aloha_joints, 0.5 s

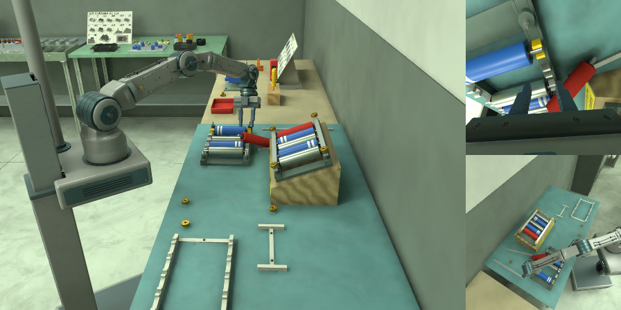R joints -19 73 -14 41 -3 88 -29, 684 94 934, -29 -35 -89, 67 -74 7, 40. Torso joints 613. Base. Camera -188 -1313 1637, 44 77 -46, 86 -51 -3
[-0.326, 1.277, -0.242, 0.719, -0.051, 1.531, -0.500, 0.36, 0.613, 0.000, 0.000, 0.000]

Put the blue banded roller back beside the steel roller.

[-0.426, 1.168, -0.323, 0.904, 0.099, 1.382, 0.156, 0.48, 0.613, 0.000, 0.000, 0.000]
